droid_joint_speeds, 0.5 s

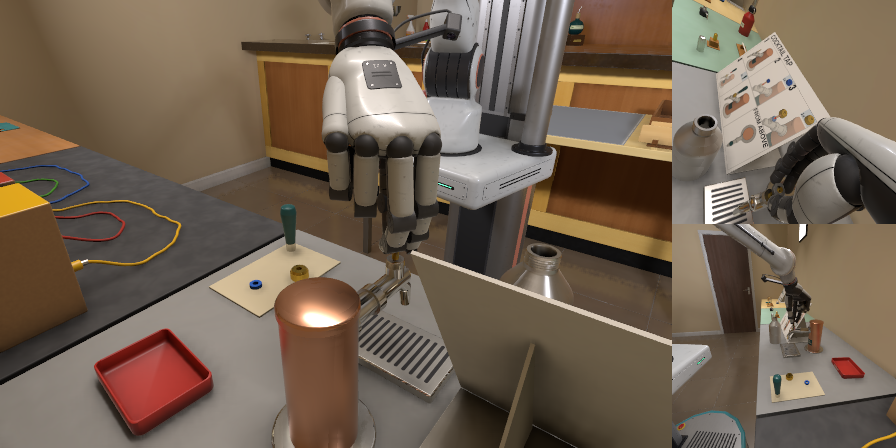R joints -25 18 101 27 40 -71, 583 349 197, 0 0 -100, 50 87 0, 11, tips 21 48 177, 34 82 179, 9 80 178, -14 56 90, -30 56 81. Torso joints 530. Base. Camera 888 642 415, -54 -71 -45, -79 61 -2

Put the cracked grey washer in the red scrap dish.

[0.00, -0.06, -0.06, -0.13, 0.12, 0.08, 1.00, -0.002, -0.002, 0.001, 0.000, 0.000, 0.000, 0.000, 0.000, 0.000, 0.001, 0.001, -0.011, -0.001, 0.004, -0.010, 0.000, 0.000, 0.000, 0.000]
